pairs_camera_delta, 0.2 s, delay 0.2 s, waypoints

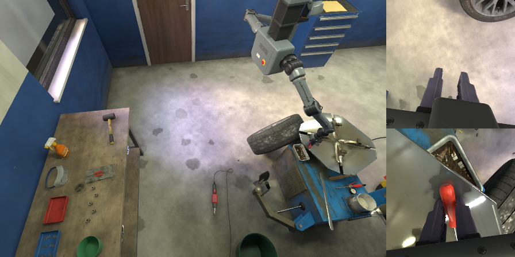R 1101 144 1767, 0 55 84, -97 -20 13, 19. L 938 -880 2072, 35 69 63, -92 39 8, 26. Base. Camera 1571, 0 -55 -84

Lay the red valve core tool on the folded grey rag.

R: position x=-1 y=-30 z=-47 rotation rx=+0.0 ry=+0.0 rz=+0.0 grip=-19 | L: position x=+0 y=+0 z=+0 rotation rx=-0.2 ry=+0.5 rz=-0.7 | base forward=-1 left=+0 turn_left=+0.0
